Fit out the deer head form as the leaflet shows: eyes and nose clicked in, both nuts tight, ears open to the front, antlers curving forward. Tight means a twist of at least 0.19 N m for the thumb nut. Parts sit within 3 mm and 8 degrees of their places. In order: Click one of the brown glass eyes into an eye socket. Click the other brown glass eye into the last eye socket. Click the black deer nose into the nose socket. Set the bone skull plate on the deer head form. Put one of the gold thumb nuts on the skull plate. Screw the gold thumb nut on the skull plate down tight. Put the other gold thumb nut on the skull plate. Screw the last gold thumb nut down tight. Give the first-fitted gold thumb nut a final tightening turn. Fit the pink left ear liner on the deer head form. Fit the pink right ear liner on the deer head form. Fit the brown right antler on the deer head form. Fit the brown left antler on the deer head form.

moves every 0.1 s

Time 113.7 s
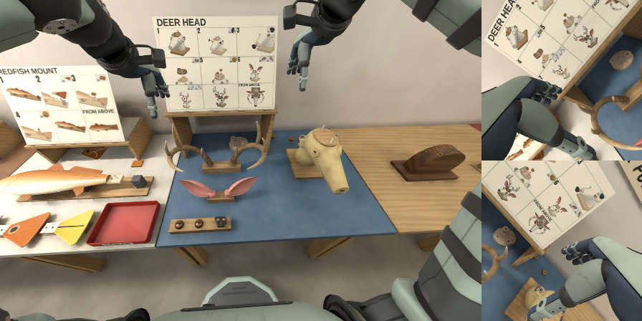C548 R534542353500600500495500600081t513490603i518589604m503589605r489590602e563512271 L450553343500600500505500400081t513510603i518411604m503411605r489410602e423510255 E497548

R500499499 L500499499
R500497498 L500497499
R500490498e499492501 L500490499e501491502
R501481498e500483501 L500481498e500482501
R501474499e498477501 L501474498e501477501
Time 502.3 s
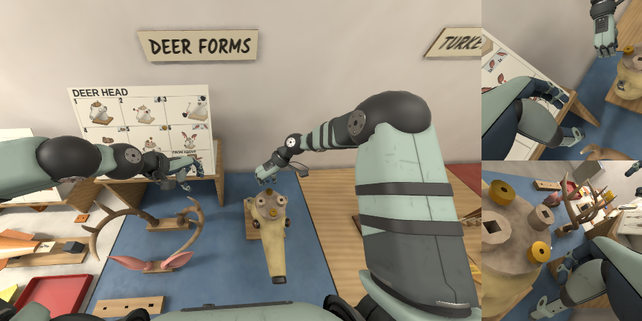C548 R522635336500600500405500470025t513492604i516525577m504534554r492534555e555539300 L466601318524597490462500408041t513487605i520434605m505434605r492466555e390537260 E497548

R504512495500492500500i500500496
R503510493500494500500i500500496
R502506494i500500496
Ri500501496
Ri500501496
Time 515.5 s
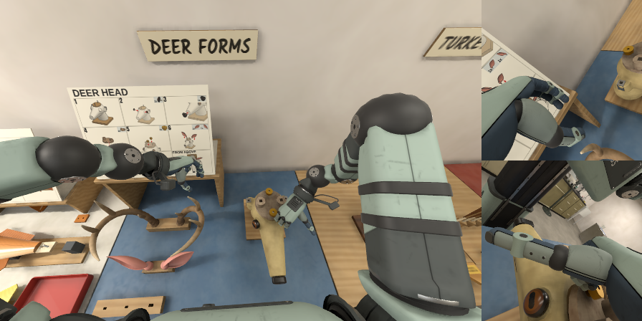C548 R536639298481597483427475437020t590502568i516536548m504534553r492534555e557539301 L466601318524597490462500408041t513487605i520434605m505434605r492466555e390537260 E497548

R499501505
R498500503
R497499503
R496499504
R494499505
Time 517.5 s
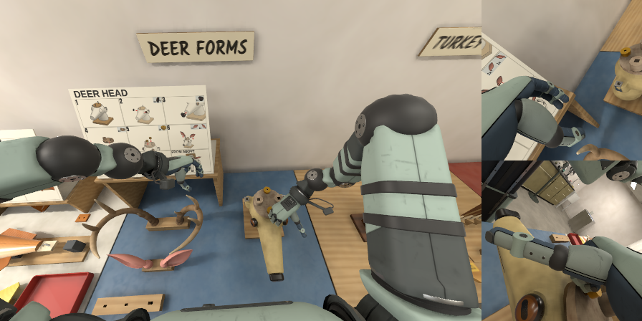C548 R528640301476596489417474450020t590502568i516536548m504534553r492532552e556540303 L464601319523597491462501408041t513487605i520434605m505434605r492466555e387538262 E497548

R485500513498510498500
R485500514498509498500
R487500515499506498500
hold
hold
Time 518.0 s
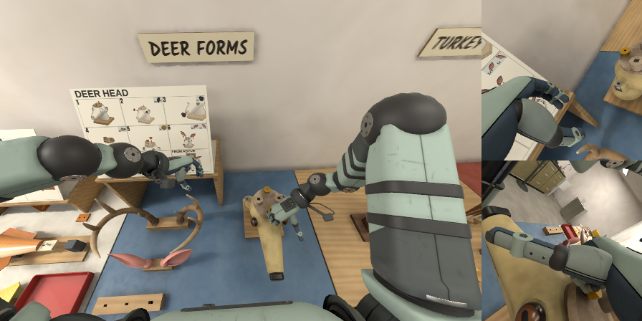C548 R527640301475596491413473459020t590502568i516536548m504534553r492532552e558539303 L464601320523597491462501408041t513487605i520434605m505434605r492466555e388538263 E497548

hold
R489499516498503498500
R488499517498507498500
R488499517498509498500
R488499518498510498500
R488500519498510498500
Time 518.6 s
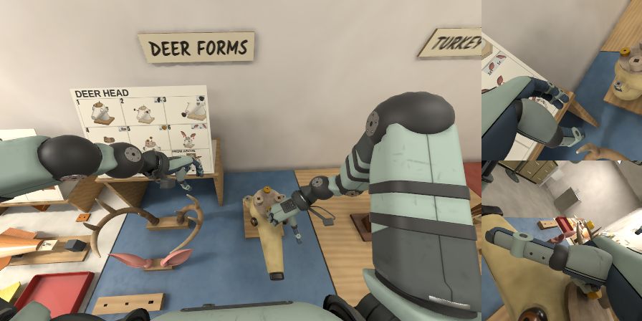C548 R526640301474596494408473470020t590502568i516536548m504534553r492532552e560538303 L465601320523597491462501408041t513487605i520434605m505434605r492466555e388538264 E497548

R489500519498510498500
R491500520498509499500
R493500521498507499500
R494500521498505499500
hold
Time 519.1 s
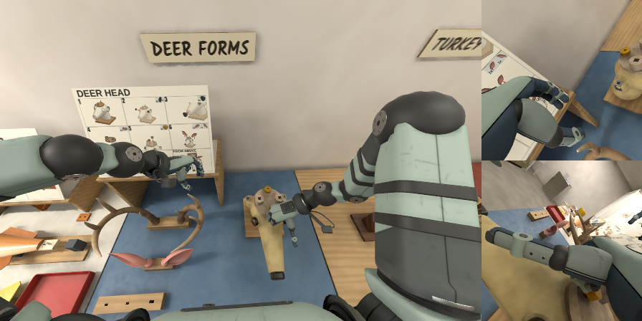C548 R526640301473596498405473483020t590502568i516536548m504534553r492532552e563538303 L465601320524597491462501408041t513487605i520434605m505434605r492466555e389538265 E497548

hold
R494500522498505498500
R493499523498509499500
R493499524497512499500
R494500525497512499500
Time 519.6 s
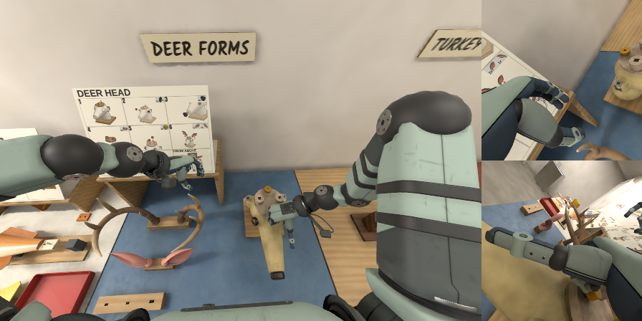C548 R525640302473596500404473493020t590502568i516536548m504534553r493532552e564538303 L465601320524597491462501408041t513487605i520434605m505434605r492466555e389538265 E497548

R499502507499498500500
hold
hold
R500500507498500499500
hold
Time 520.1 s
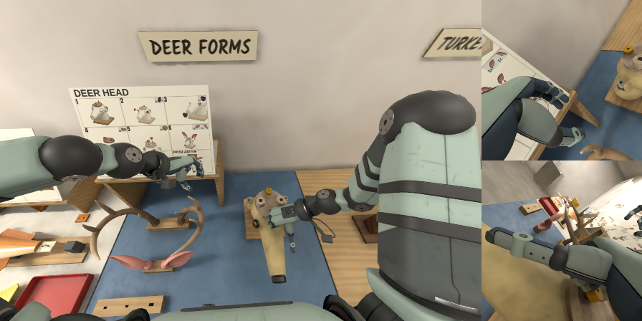C548 R525640298473596501404473492020t590502568i516536548m504534553r493533553e566537299 L466602319524597490462500408041t513487605i520434605m505434605r492466555e390537261 E497548

R500501507498498499500
R500501505498494499500
R502501502498489499500
R506500501498485499500
R510499501497483499500
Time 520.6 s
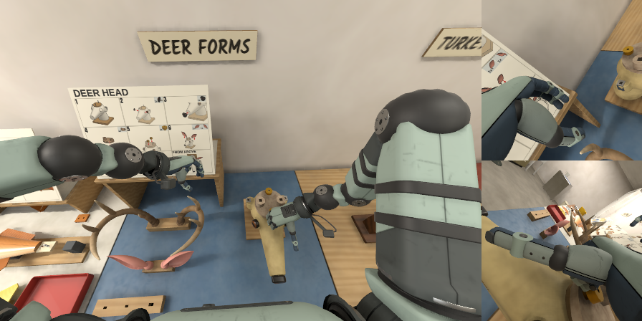C548 R527640297474597497406474480020t590502568i516536548m504534553r492534554e563537299 L465602319524597490462500408041t513487605i520434605m505434605r492466555e390537261 E497548

R512498501497482499500
R510498501498483499500
R506499501498485499500
R503500500499489499500
R501500499499494500500
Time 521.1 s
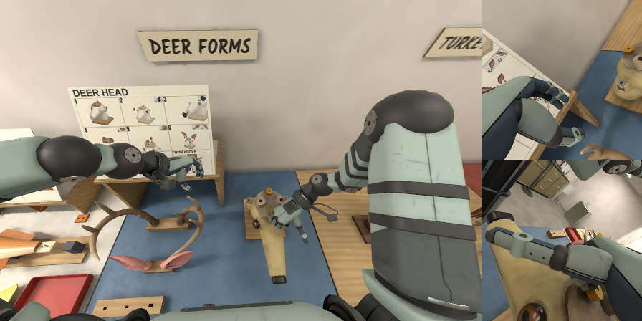C548 R530639297478597487414474456020t590502568i516536548m504534553r492534556e560538299 L466602318524597490462500408041t513487605i520434605m505434605r492466555e390537260 E497548

hold
hold
R503500498500508500500
R505500496501515500500
R506499496501518500500
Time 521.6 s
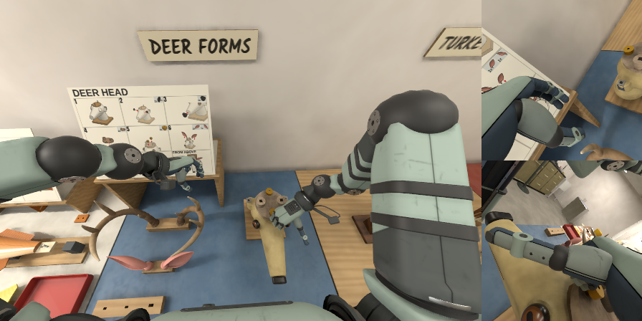C548 R531639296477597489411474463020t590502568i516536548m504534553r492534555e563537298 L466602318524597490462500408041t513487605i520434605m505434605r492466555e390537259 E497548

R505499498501516500500
R503499501501511500500
R500500502500506501500
R498500504
R497500506500501500500
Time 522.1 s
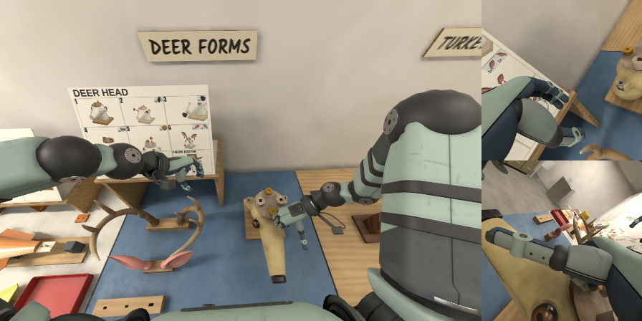C548 R532639297474596494406474479020t590502568i516536548m504534553r492534555e567537298 L466601318524597491462500408041t513487605i520434605m505434605r492466555e390537260 E497548

R497500508
R496500509
R495500511
R494500513
R493500515
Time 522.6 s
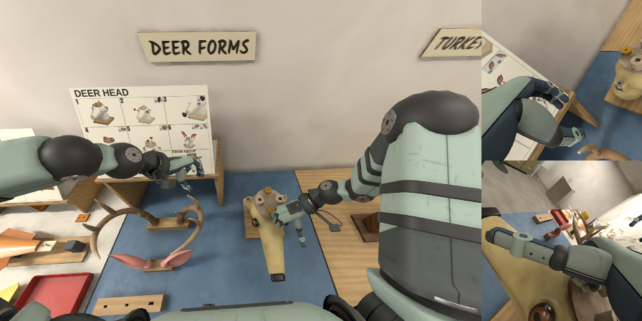C548 R531640299474596495406474478020t590502568i516536548m504534553r491533554e566537300 L465601319524597491462501408041t513487605i520434605m505434605r492466555e389537262 E497548

R492500516
R492500517
R492500518
R492500518
hold
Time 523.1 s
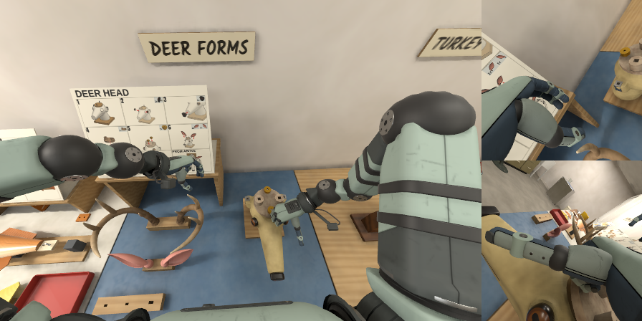C548 R529640301474596496406473478020t590502568i516536548m504534553r490532553e565538301 L465601320523597491462501408041t513487605i520434605m505434605r492466555e389538264 E497548

hold
R492500518
R491500519
R490500519
R489499519
R489499519
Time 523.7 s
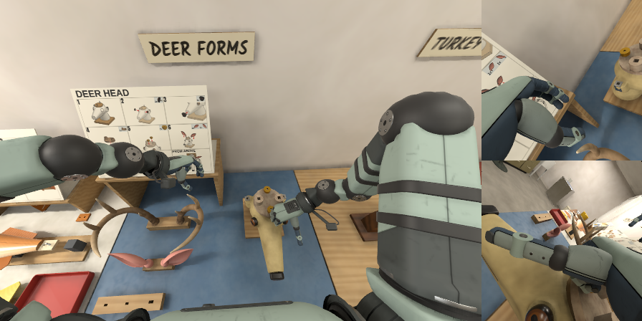C548 R529640301473596496406473478020t590502568i516536548m504534553r490532552e564538302 L465601320523597491462501408041t513487605i520434605m505434605r492466555e388538264 E497548

R488500519
hold
hold
hold
hold
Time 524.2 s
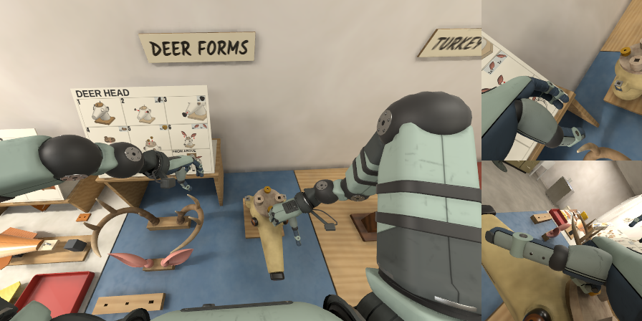C548 R528640301473596496406473478020t590502568i516536548m504534553r491532552e564538302 L465601320524597491462501408041t513487605i520434605m505434605r492466555e389538264 E497548

hold
R492500520
R491500520
hold
R490500520
hold
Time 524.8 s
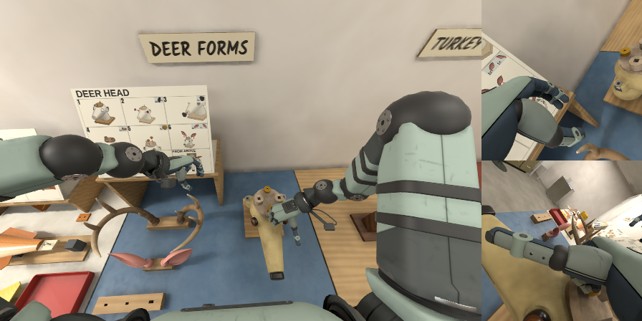C548 R527640301473596496406473478020t590502568i516536548m504534553r491532552e563538302 L465601320523597491462501408041t513487605i520434605m505434605r492466555e388538264 E497548

hold
hold
R492500516
R493500512
R495500508
R497500505
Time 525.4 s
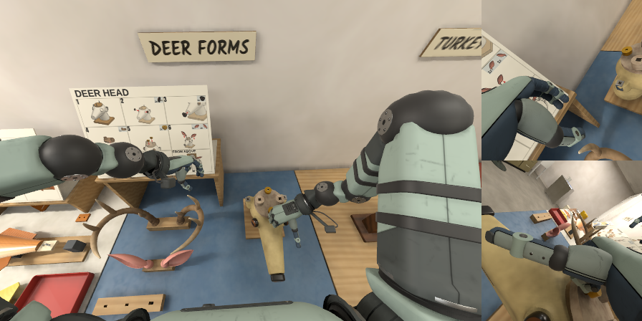C548 R528640299473596496406473479020t590502568i516536548m504534553r492532552e564537300 L465601319524597491462500408041t513487605i520434605m505434605r492466555e389538262 E497548

R499499502
R500499499
R500500497
R500499496
R501493495
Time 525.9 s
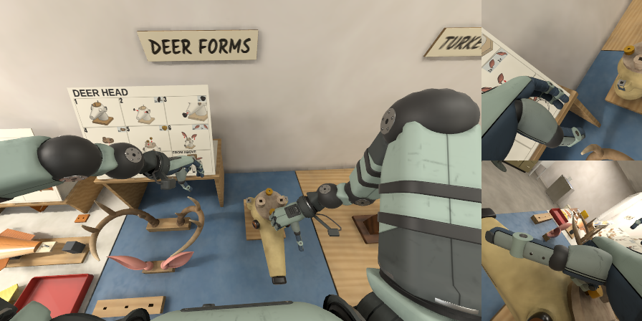C548 R529639296474596495406474480020t590502568i516536548m504534553r492534555e566536297 L466602318524597490462500408041t513487605i520434605m505434605r492466555e390537260 E497548

R503486496
R506478497500502499500
R509473500500504499500
R514470504500509498500e503475477
R518471509500514497500
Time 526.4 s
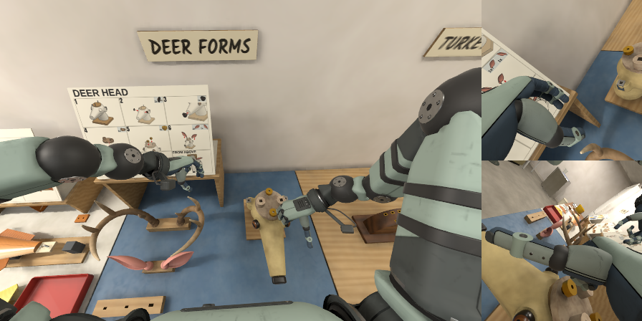C548 R534627297476597497404476488020t590502568i516536548m504534553r492534555e566526289 L466602318524597490462500408041t513487605i520434605m505434605r492466555e390537260 E497548

R518474511500518497500
R517477513499519497500
R513483513499519497500
R509489513498518497500
R505493513498518497500
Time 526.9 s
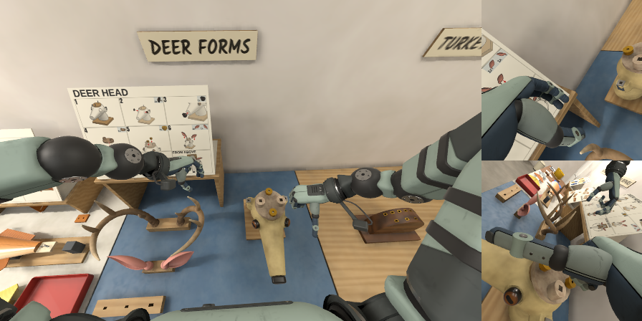C548 R541618304482598502404482521020t590502568i516536548m504534553r492534555e568517277 L466602318524597490462500408041t513487605i520434605m505434605r492466555e390537260 E497548

R505494514498519497500
R505493514498519497500
R505493513498519497500
R505493512499518496500
R505494512499518496500
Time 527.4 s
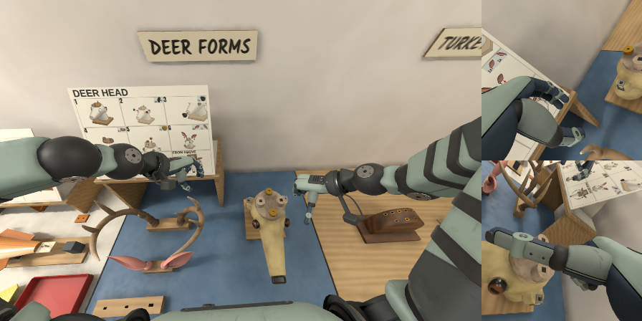C548 R544615312489599504416489553020t590502568i516536548m504534553r492534555e563513272 L466602318524597490462500408041t513487605i520434605m505434605r492466555e390537260 E497548

R506494512498518497500
R506494513498519497500
R506493514498519497500
R506493514498519497500e474498496
R506493514499518497500
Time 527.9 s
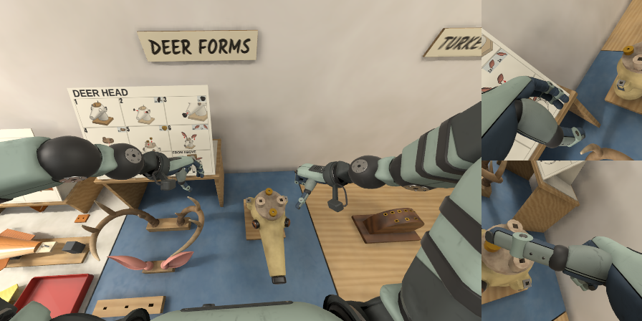C548 R547612319495600502438495578020t590502567i516536548m504534553r492534555e552510268 L466602318524597490462500408041t513487605i520434605m505434605r492466555e390537260 E497548

R506494513499518497500
R505495511499517497500
R505496509498515498500
R504496507499511498500
R503496505499508499500
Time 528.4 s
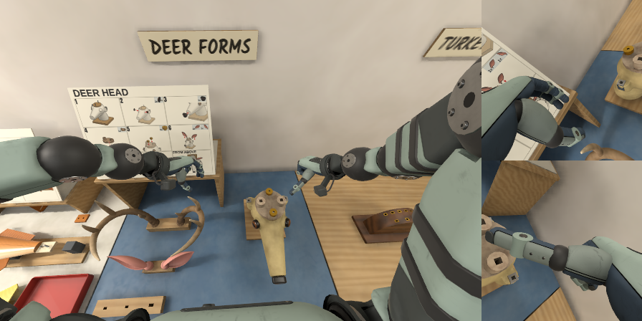C548 R549609325500600500460500592020t590502567i516536548m504534553r492534555e541510266 L466602318524597490462500408041t513487605i520434605m505434605r492466555e390537260 E497548

R503498503
R502499500
hold
hold
hold
hold
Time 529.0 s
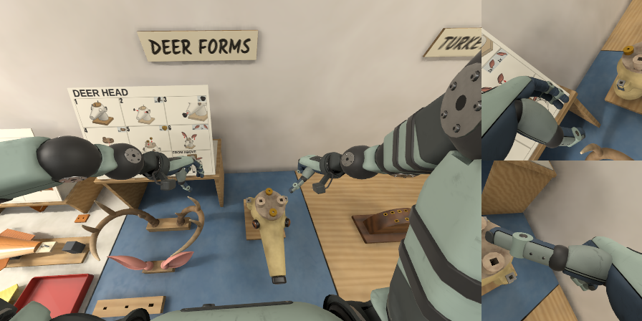C548 R550609325500600500462500592020t590502568i516536548m504534553r492534555e540510266 L466602318524597490462500408041t513487605i520434605m505434605r492466555e390537260 E497548

Rt480495521i500494522m500507532
Rt453493533i502510548m501547552
Rt428494533i504543554m501547546
Rt442494517i504554536m501544521
Rt465496504i502543511m501520502
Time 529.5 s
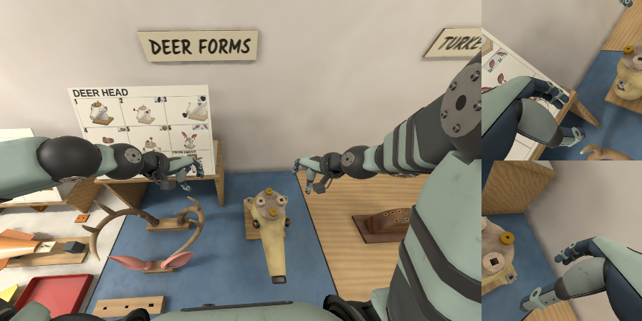C548 R550609325500600500462500592072t520493604i520575607m505579606r492534555e540510266 L466602318524597490462500408041t513487605i520434605m505434605r492466555e390537260 E497548

Rt489496499i500522498m500514500
Rt496497499
hold
Rt499500500
B499502501
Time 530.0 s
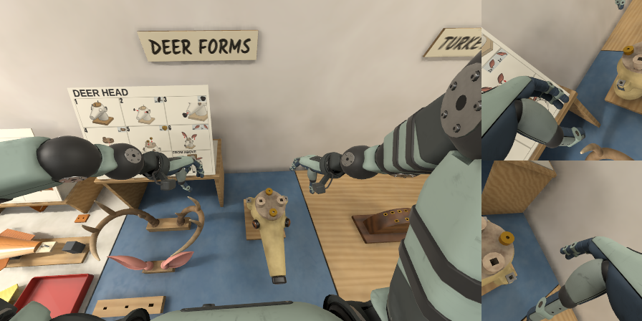C548 R550609325500600500462500592081t513489603i519588605m505590606r492534555e540510266 L466602318524597490462500408041t513487605i520434605m505434605r492466555e390537260 E497548

B495508504
B489517508
B482527513
R494497495501500499500 B476535518
R494497496 B471542522
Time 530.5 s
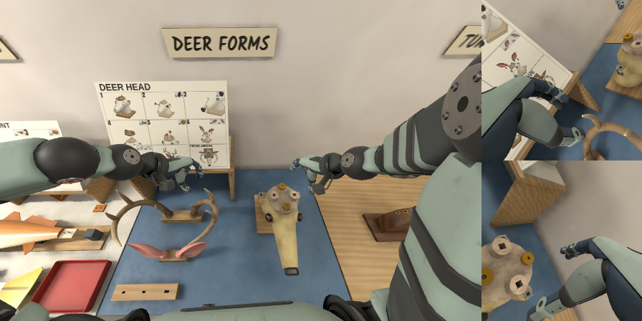C549 R549609325500600500462500592081t513489603i519588605m505590606r492534555e541510265 L465602317524597490462500408041t513487605i520434605m505434605r492466555e391537261 E497548

B468548524
B465553527
B462556528
B460558530
B461558529
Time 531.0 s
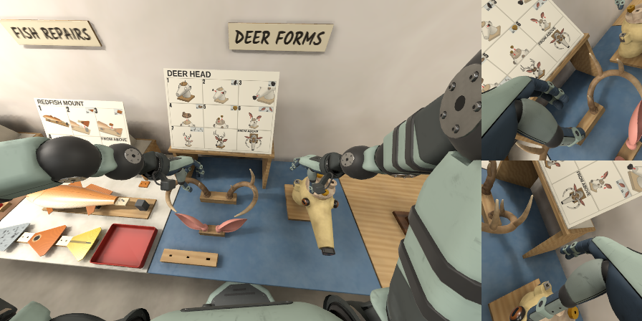C548 R550609325500600500462500592081t513489603i519588605m505590606r492534555e543510267 L466602318524597490462500408041t513487605i520434605m505434605r492466555e394537263 E497548

B462557529
B463555528
B466550526
B469545523
B474538519
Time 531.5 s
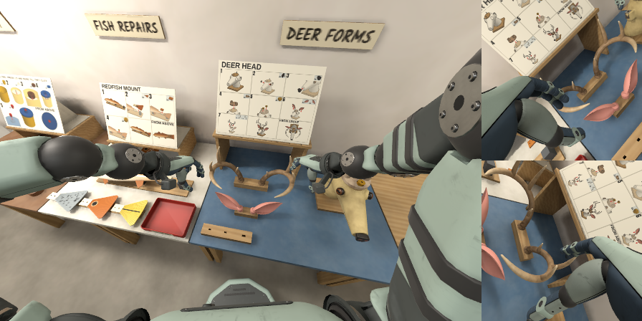C548 R550609326500600500462500592081t513489603i519588605m505590606r492534555e543510268 L466602318524597490462500408041t513487605i520434605m505434605r492466555e394537263 E497548

B480529515
B486521511
B492512506
hold
hold
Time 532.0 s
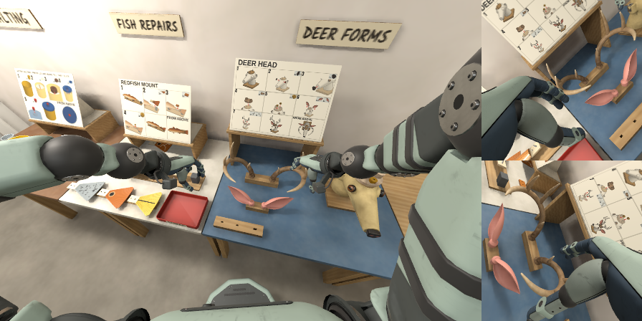C548 R550609326500600500462500592081t513489603i519588605m505590606r492534555e541510267 L466602319524597490462500408041t513487605i520434605m505434605r492466555e392537261 E497548

hold
hold
hold
hold
hold
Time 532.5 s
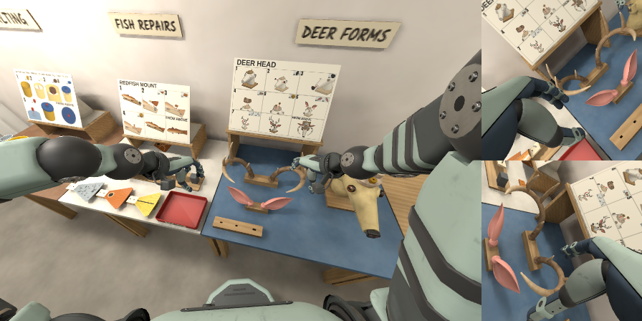C548 R550609326500600500462500592081t513489603i519588605m505590606r492534555e540510266 L466602318524597491462500408041t513487605i520434605m505434605r492466555e390537260 E497548

hold
hold
hold
hold
Re512496496
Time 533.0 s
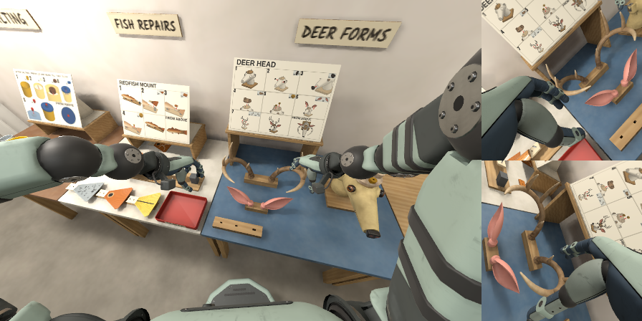C548 R550609326500600500462500592081t513489603i519588605m505590606r492534555e539510266 L466602318524597490462500408041t513487605i520434605m505434605r492466555e390537260 E497548

Re526493492
Re534492490
Re536494490
Re536497491
Re537500492
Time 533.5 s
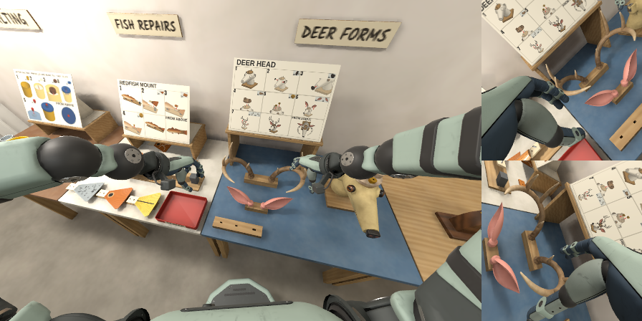C548 R550609326500600500462500592081t513489603i519588605m505590606r492534555e556507261 L466602318524597490462500408041t513487605i520434605m505434605r492466555e390537260 E497548

Rt500502501i500498501m500498500e534502494
R496501501500502500500t500505501i500495500m500495499
R492504503500505500500t500508501i500491500m500491499e496502507
R486507506500508499500t500510501i501490500m500490500
R481510509500511500500t500510500i501490500m500489500
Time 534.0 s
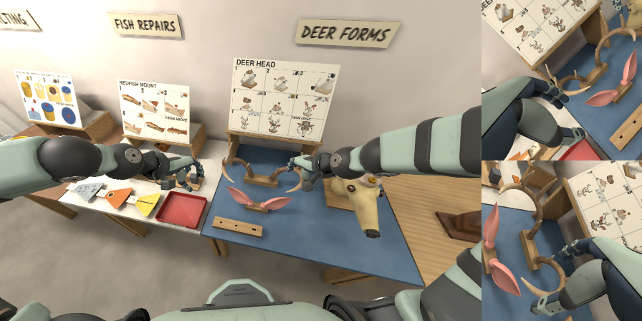C548 R545611328500600500469500595067t513499605i520577605m505580605r492534555e560507261 L465602318524597490462500408041t513487605i520434605m505434605r492466555e390537260 E497548

R477512511500513500500t499511500i500495500m500489500e468505519
R474514512500515500500t499504500i500495500m500495500
R472514512501516500500t500504500i500496500m500495500
R471514513501516500500t500503500i500498500m500499500e457513516
R472516512500515500500t501511500i500496500m500495500r500500498e470515518
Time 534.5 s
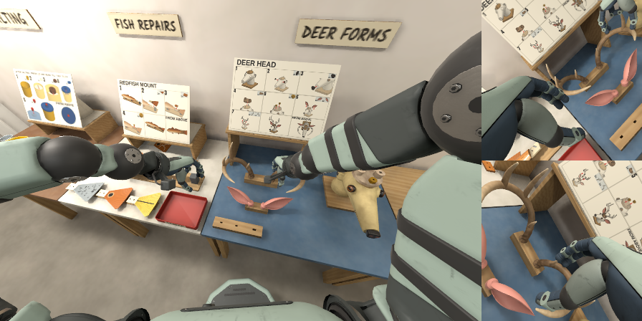C548 R532619335500600500496500600050t513508605i520570605m505571605r492534555e541512270 L466602318524597490462500408041t513487605i520434605m505434605r492466555e390537260 E497548

R476518510500514501500t500501500i500499500m500499500r499500500e481517522
R481524507501511501500t500502500i500498500m500498500r500500501e490519527
R484530505501509500500t500497500i500501500m500501500r500500501e495524532
R485534502500507500500e496528534
R485535501500505500500e492530530
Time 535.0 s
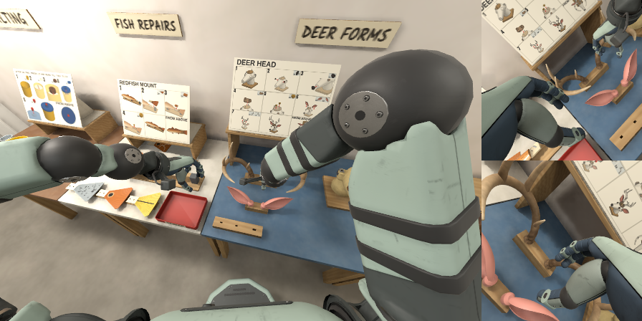C548 R521633338500600500514500599047t513510605i520569605m505570605r492534555e535522283 L466602318524597490462500408041t513487605i520434605m505434605r492466555e390537260 E497548

R485536499500504500500e491533529
R485536498501505500500e493536530
R487536498501505500500e497538530
R489537499500504500500e499541527
R492537500
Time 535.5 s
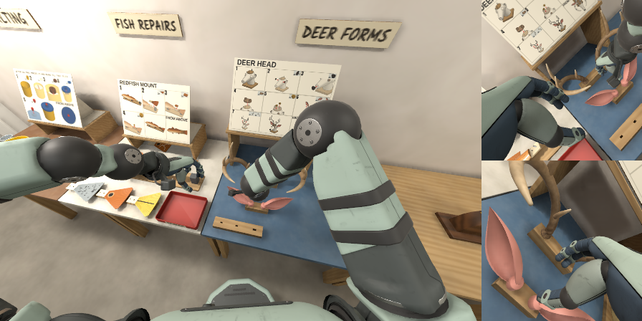C548 R514653338500600500521500598048t513509605i520570605m505570605r492534555e532541298 L466602318524597490462500408041t513487605i520434605m505434605r492466555e390537260 E497548

R494536500e496538517
R496534499e500538517
R498531499
R499524500
R500516500
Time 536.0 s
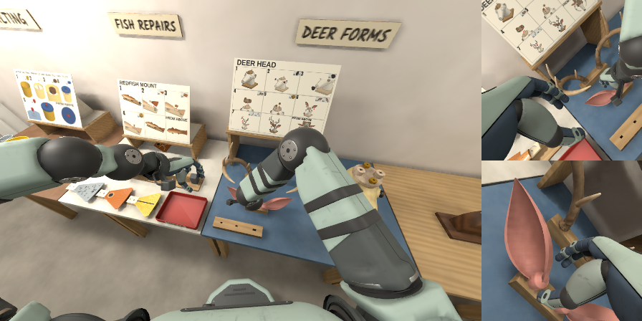C548 R512668338500600500521500598048t513509605i520570605m505570605r492534555e531558305 L466602318524597490462500408041t513487605i520434605m505434605r492466555e390537260 E497548

R501507500
hold
R501500499
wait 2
R501502499e503505502
R501505499e506509504
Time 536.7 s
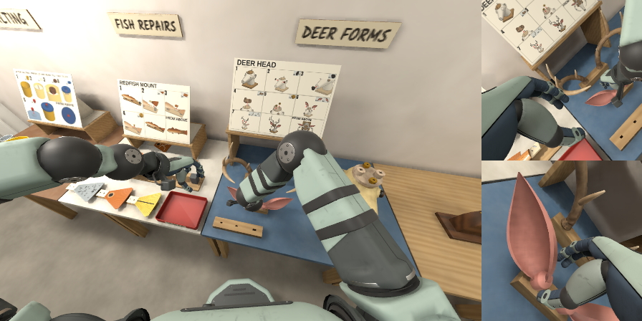C548 R512671339500600500521500598048t513509605i520570605m505570605r492534555e531560306 L466602318524597490462500408041t513487605i520434605m505434605r492466555e390537260 E497548

R501508499
R502510499e506514505
R502511499
R502511499500501500500
R501509499
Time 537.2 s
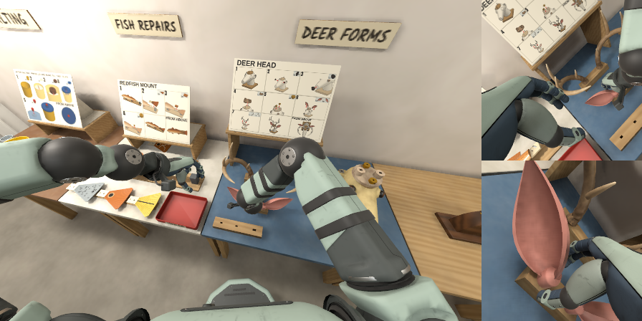C548 R512676339500600500522500598048t513509605i520570605m505570605r492534555e532567307 L466602318524597490462500408041t513487605i520434605m505434605r492466555e390537260 E497548

R501506498
hold
hold
hold
Rt500503500i500497500m500497500
Rt500505500i500495500m500495500
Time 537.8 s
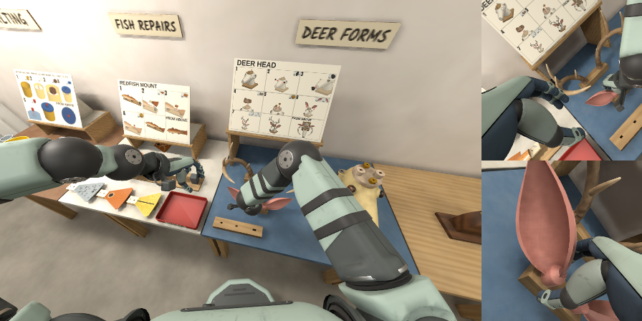C548 R512678339500600500522500598047t513510605i520569605m505570605r492534555e532568307 L466602318524597490462500408041t513487605i520434605m505434605r492466555e390537260 E497548

Ri500495500
Rt500504500i500495500m500495500
Rt500504500i500495500m500495500
Rt500504500i500495500m500495500
Rt500504500i500495500m500495500
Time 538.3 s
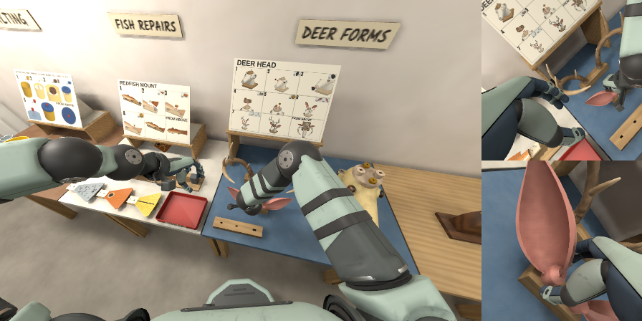C548 R512678339500600500522500598033t513516605i520561605m505562605r492534555e532568307 L466602318524597490462500408041t513487605i520434605m505434605r492466555e390537260 E497548

Rt500505500i500495500m500495500
Rt500505500i500495500m500495500
Rt500505500i500495500m500495500
Rt500501500i500494500m500495500
Ri500499500m500495500
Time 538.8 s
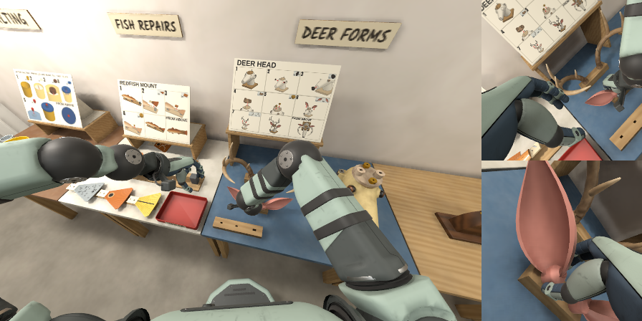C548 R512678339500600500522500598022t513520605i520555606m505555605r492534555e532568307 L466602318524597490462500408041t513487605i520434605m505434605r492466555e390537260 E497548

Rt500507498i499497499m500499499
Rt501517495i499494497m500496497r500500498
Rt502525492i498489496m500492496
Rt502524492i498488496m500490496r500500497
hold
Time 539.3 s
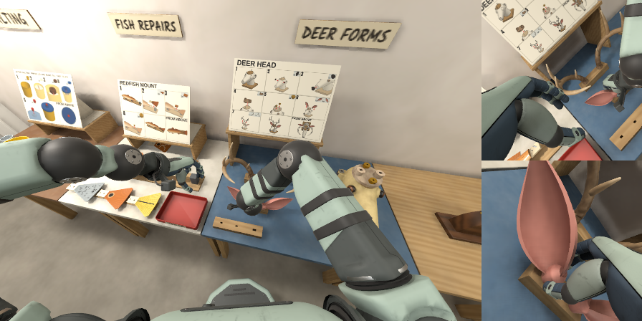C548 R512678339500600500522500598019t513523604i520555605m505554605r492534553e532568307 L466602318524597490462500408041t513487605i520434605m505434605r492466555e390537260 E497548

Rr500500498
Rr500500498
Rr500500498
hold
Rt503522492r500500498
hold
hold
Rr500501498
hold
R501499500
hold
Rr500501499
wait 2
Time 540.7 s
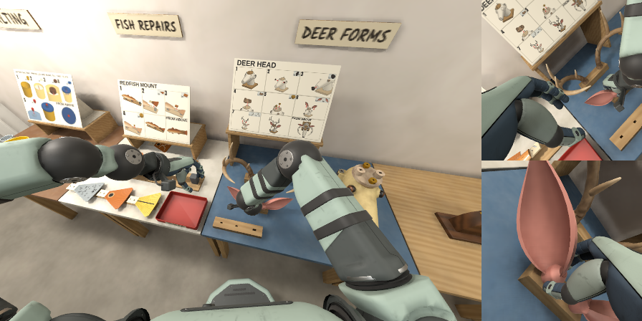C548 R512678339500600500522500598019t513523604i520555605m505554605r492536547e532568308 L466602318524597490462500408041t513487605i520434605m505434605r492466555e390537260 E497548

R502496500
R502494500
R501492499
R501490499
R501489499
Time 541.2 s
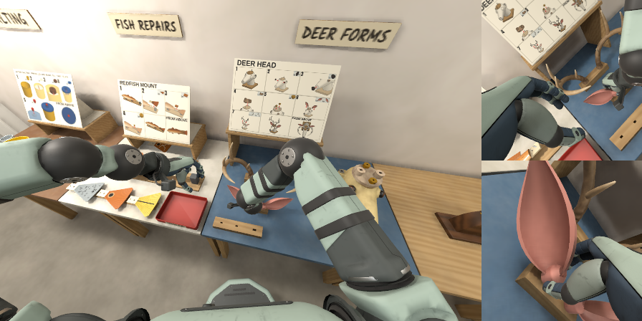C548 R512675339500600500522500598019t513523604i520555605m505554605r492536547e533566307 L466602318524597490462500408041t513487605i520434605m505434605r492466555e390537260 E497548

R502488499
R502487499
R501487499
R500487498
R500488498
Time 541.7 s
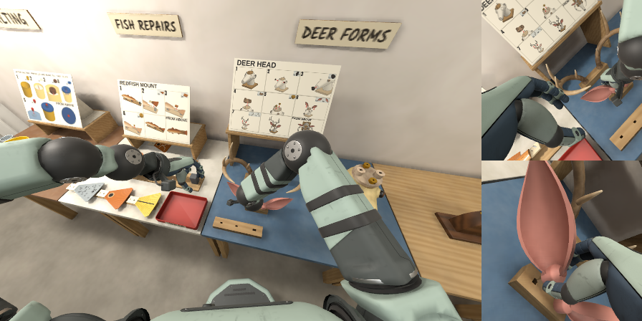C548 R513669339500600500522500598019t513523604i520555605m505554605r492536547e534560306 L466602318524597490462500408041t513487605i520434605m505434605r492466555e390537260 E497548

R501492499
hold
R501499499
hold
R502499498
R505496498
